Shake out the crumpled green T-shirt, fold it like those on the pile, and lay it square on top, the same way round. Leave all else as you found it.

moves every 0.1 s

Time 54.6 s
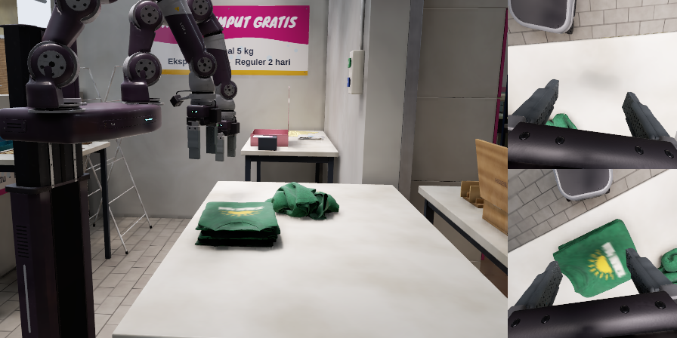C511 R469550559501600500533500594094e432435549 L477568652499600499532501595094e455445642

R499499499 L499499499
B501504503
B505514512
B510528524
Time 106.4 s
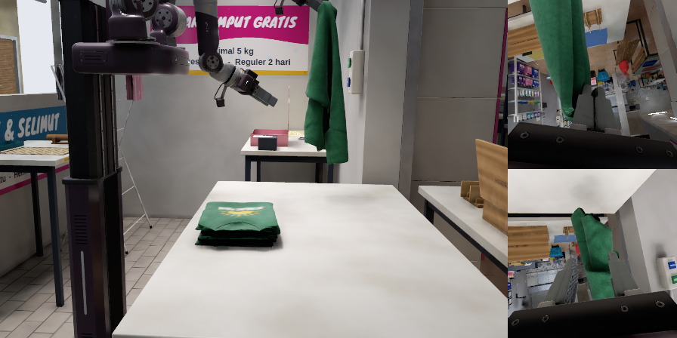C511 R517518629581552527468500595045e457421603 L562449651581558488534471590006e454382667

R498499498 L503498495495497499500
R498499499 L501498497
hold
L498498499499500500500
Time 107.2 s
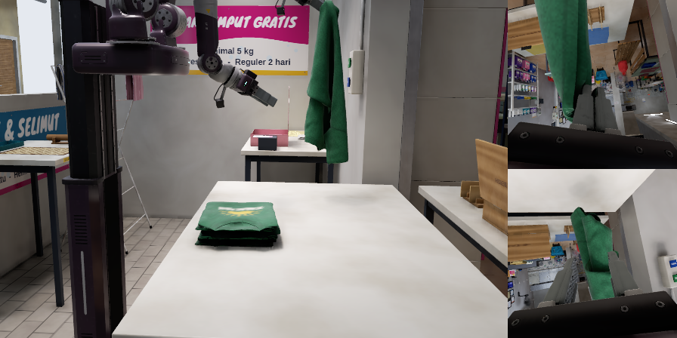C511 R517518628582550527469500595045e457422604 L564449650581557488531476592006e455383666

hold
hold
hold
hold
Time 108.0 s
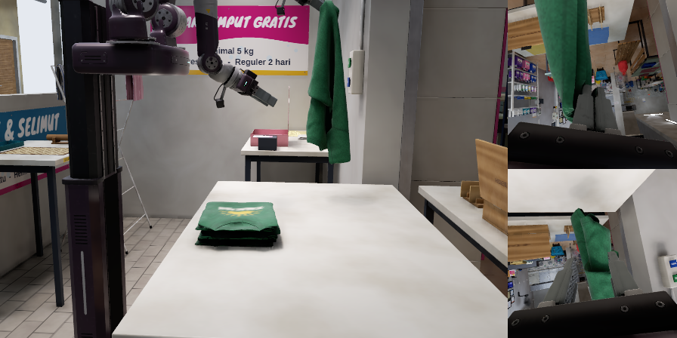C511 R517518628582550527469500595045e457422604 L564449650581557488531476592006e455383666

hold
hold
hold
hold
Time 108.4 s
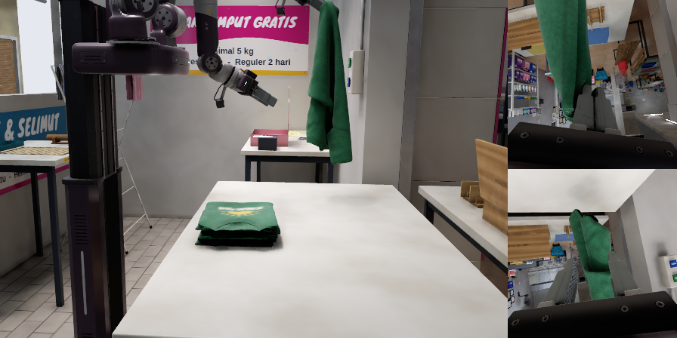C511 R517518628582550527469500595045e457422604 L564449650581557488531476592006e455383666

hold
hold
hold
hold
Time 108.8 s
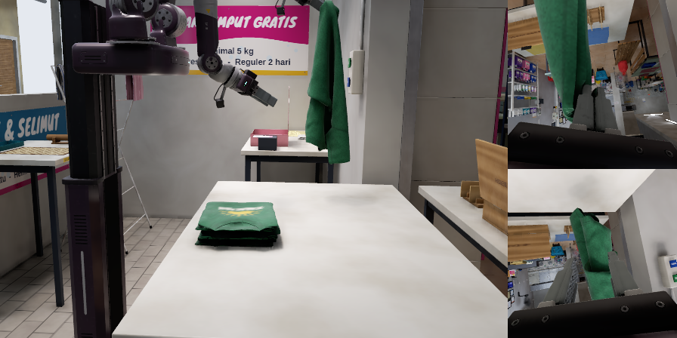C511 R517518628582550527469500595045e457422604 L564449650581557488531476592006e455383666

hold
hold
hold
hold
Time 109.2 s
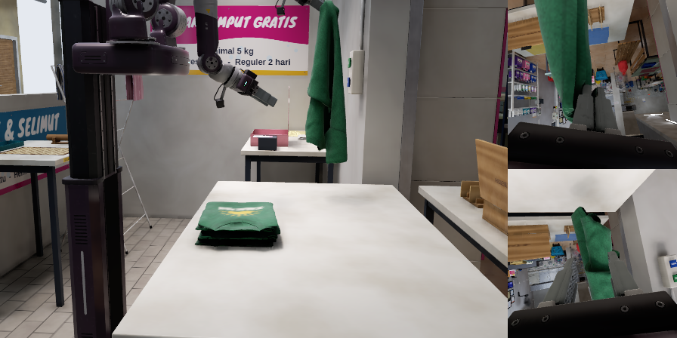C511 R517518628582550527469500595045e457422604 L564449650581557488531476592006e455383666

hold
hold
hold
hold
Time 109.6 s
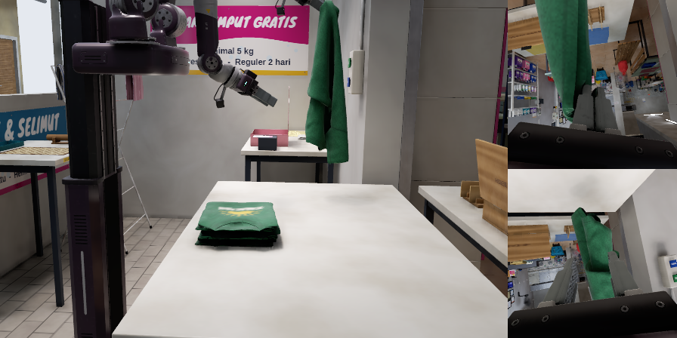C511 R517518628582550527469500595045e457422604 L564449650581557488531476592006e455383666

hold
hold
hold
hold
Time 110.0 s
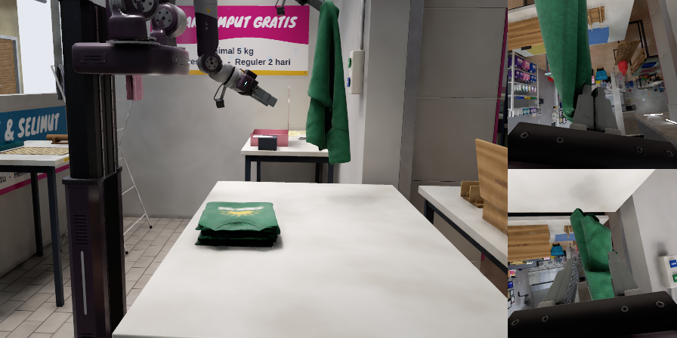C511 R517518628582550527469500595045e457422604 L564449650581557488531476592006e455383666

hold
hold
hold
hold
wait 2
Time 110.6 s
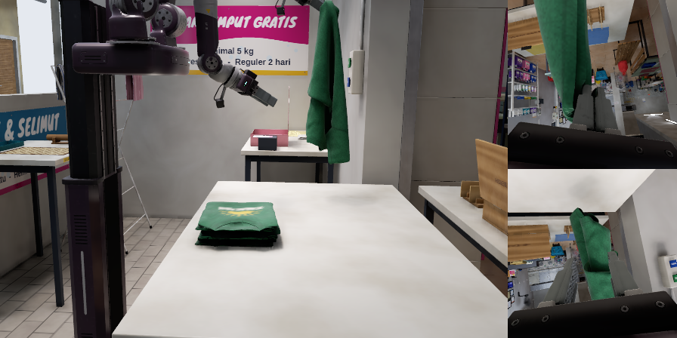C511 R517518628582550527469500595045e457422604 L564449650581557488531476592006e455383666

hold
hold
hold
hold
hold
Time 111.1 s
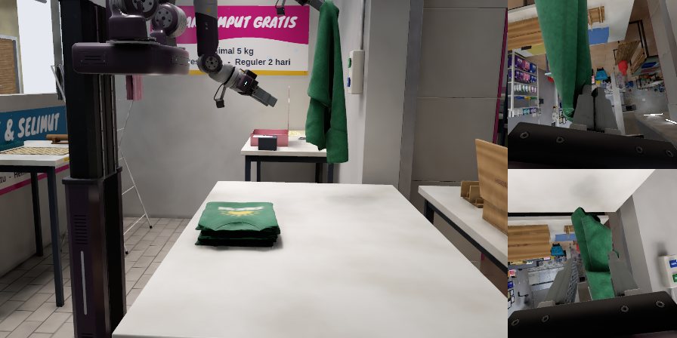C511 R517518628582550527469500595045e457422604 L564449650581557488531476592006e455383666

L498499499500499500500
L498499499500497500500
L499498499500494500500
L499498498500491500500
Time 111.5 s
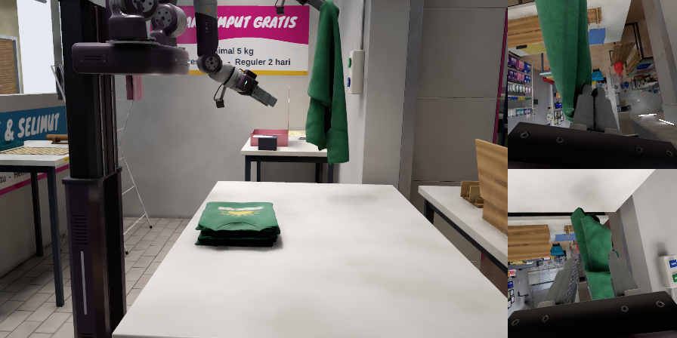C511 R517518628582550527469500595045e457422604 L564448650582557492526476593006e456381666

L498499498500489499500
L497499498500487499500
L497498498499487500500
L497499498499487500500
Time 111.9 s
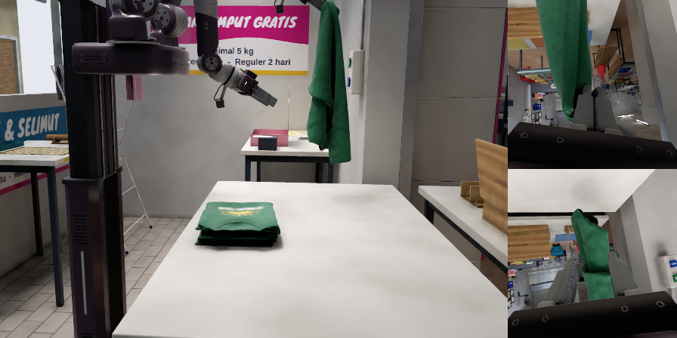C511 R517518628582550527469500595045e457422604 L563448649582557507509476597006e458379662

L497499499500487500500
L497499499500487500500
L497499498500487500500
L497498498500487499500
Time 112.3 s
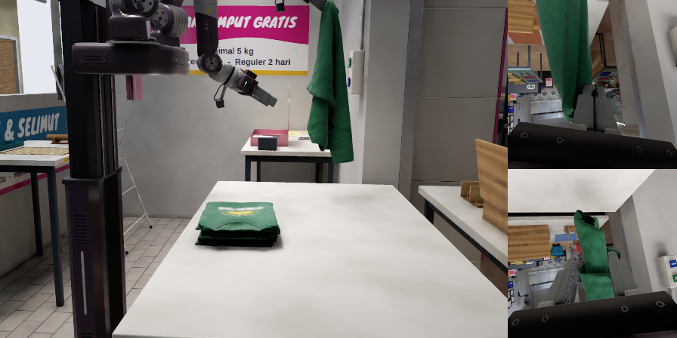C511 R517518628582550527469500595045e457422604 L562449649579557522490476596006e460380658

L497499498500487499500
L496499498500487500500
L496499498500487500500
L496499499500487500500
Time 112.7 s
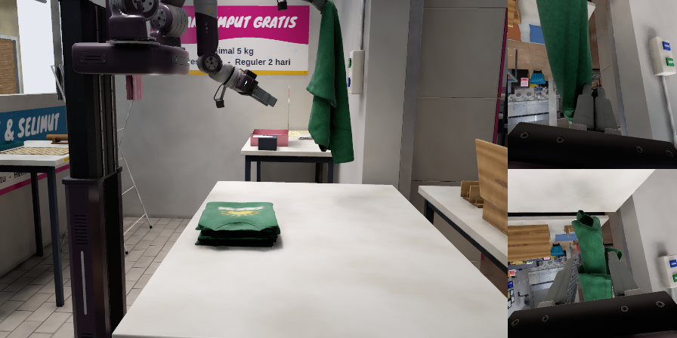C511 R517518628582550527469500595045e457422604 L561449648574557535475475594006e463382654

L496499498500487500500
L496499498500487500500
L496499498500487499500
L496499499500487499500
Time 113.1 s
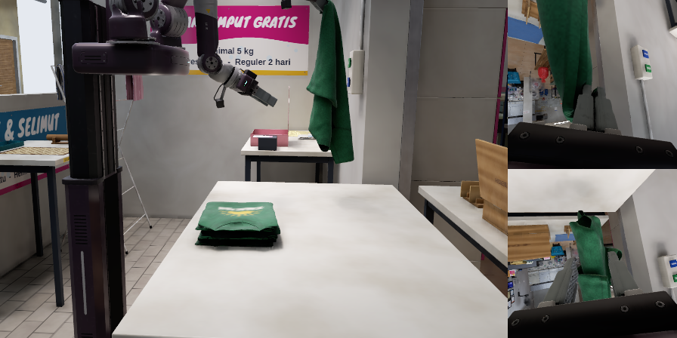C511 R517518628582550527469500595045e457422604 L560449647565557550455475586006e466385649

L496499498500487500500
L496499498500487500500
L496499498500487499500
L496499498500487499500
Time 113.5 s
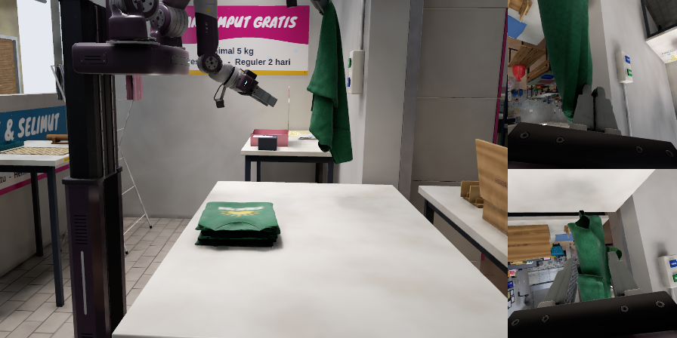C511 R517518628582550527469500595045e457422604 L559448646555557561440476576006e471389645

L495499499500487500500
L495499499500488500500
L496499498500488500500
L496499498500489500500
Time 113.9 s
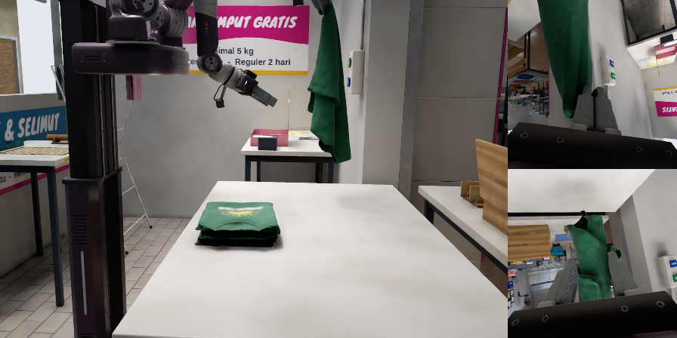C511 R517518628582550527469500595045e457421604 L557448645543557570428475564006e475394641

L496500499500492500500
L497499500500496499500
hold
hold
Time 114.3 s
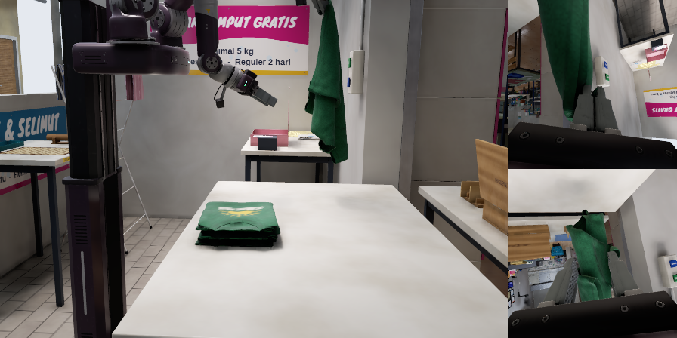C511 R517518628582550527469500595045e457421604 L557449645539557572424476561006e477397639

hold
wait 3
L499499501
hold
hold
